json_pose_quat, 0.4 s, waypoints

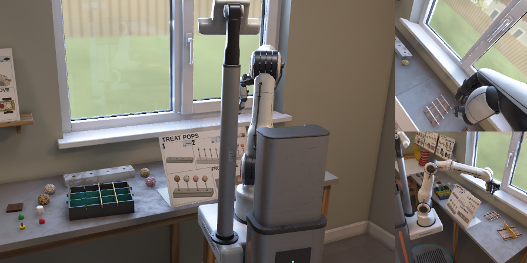R 646 -119 322, 10 0 -99, 90 43 10, 14, tips 21 49 177, 34 84 178, 9 84 178, -14 57 94, -30 55 84. Base. Camera -1197 548 832, 92 -24 -30, -25 -97 2
{"arm": {"position": [0.646, -0.119, 0.322], "rotation": [0.043, 0.531, 0.846, 0.030], "gripper": 0.014, "thumb": [0.021, 0.049, 0.177], "index": [0.034, 0.084, 0.178], "middle": [0.009, 0.084, 0.178], "ring": [-0.014, 0.057, 0.094], "little": [-0.030, 0.055, 0.084]}, "base": [0.000, 0.000, 0.000]}

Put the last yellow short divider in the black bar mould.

{"arm": {"position": [0.685, -0.256, 0.268], "rotation": [0.039, 0.643, 0.765, 0.032], "gripper": 0.013, "thumb": [0.021, 0.050, 0.177]}}
